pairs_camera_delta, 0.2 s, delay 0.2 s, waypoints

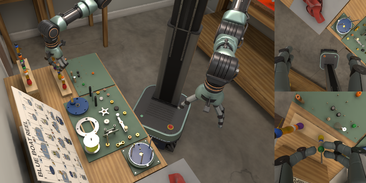R -415 -123 1284, -7 66 75, 89 38 -24, 14, tips 0 -17 130, 12 14 131, -12 15 131. L 226 82 879, -7 66 75, -92 -34 21, 126, tips 0 75 145, 12 -74 147, -12 -74 147. Base. Camera 1007, 7 -66 -75

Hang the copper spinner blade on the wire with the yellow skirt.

R: position x=+0 y=-4 z=-4 rotation rx=+0.0 ry=+0.2 rz=+0.3 grip=+3 thumb thumb_x=+0 thumb_y=-1 thumb_z=+0 index index_x=+0 index_y=+3 index_z=+0 middle middle_x=+0 middle_y=+3 middle_z=+0 | L: position x=+0 y=+0 z=+0 rotation rx=+0.0 ry=-0.1 rz=+0.0
